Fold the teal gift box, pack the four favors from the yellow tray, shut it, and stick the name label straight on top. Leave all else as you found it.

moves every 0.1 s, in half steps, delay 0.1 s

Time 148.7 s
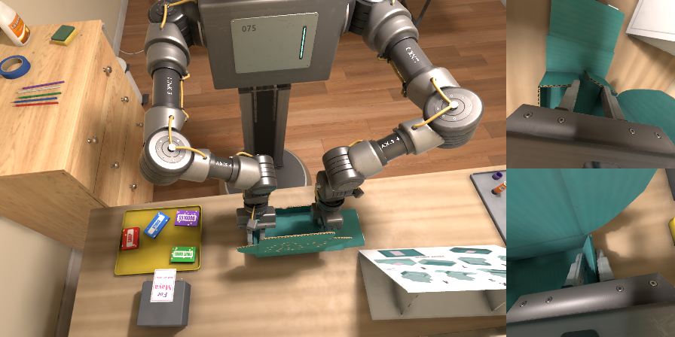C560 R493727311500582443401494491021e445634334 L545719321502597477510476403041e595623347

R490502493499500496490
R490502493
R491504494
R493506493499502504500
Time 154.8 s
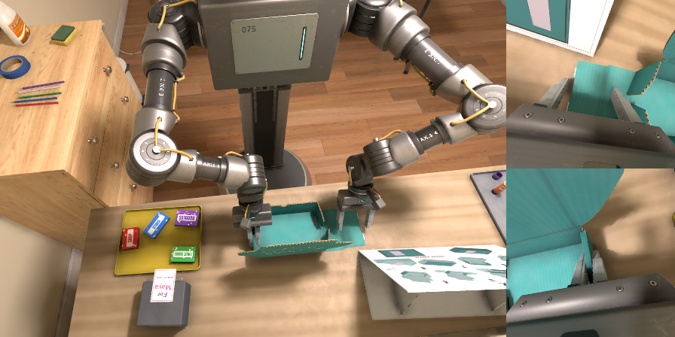C560 R492726313505584445400500491008e439634334 L569727325500585447400494492079e624632360

L497526506
L499526504499498499500
L497514500
L496510501500500500500
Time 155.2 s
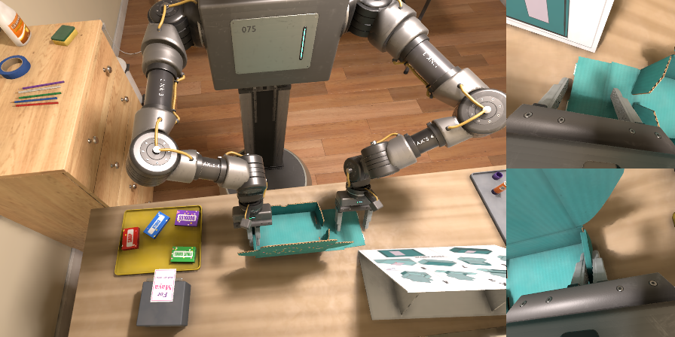C560 R492727313505584445400500491008e439634334 L569731326500584446401495491079e623635361

L494508500
L490506499
L483504497
L482494499502500510500
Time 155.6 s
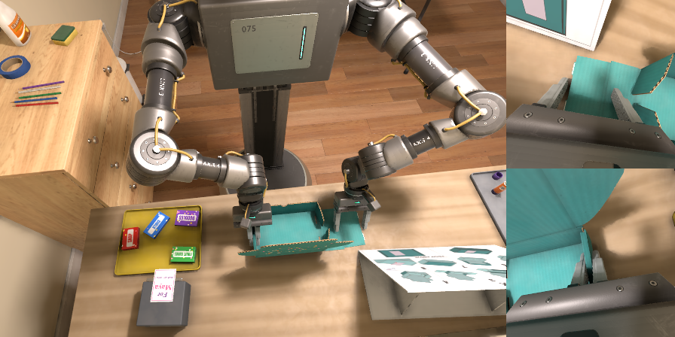C560 R492727313505584445400500491008e439634334 L568732326501584446400496491081e622636360

L484484499502500521500
L492474500500500525500
L493468501499502530500
L487464502499502533500
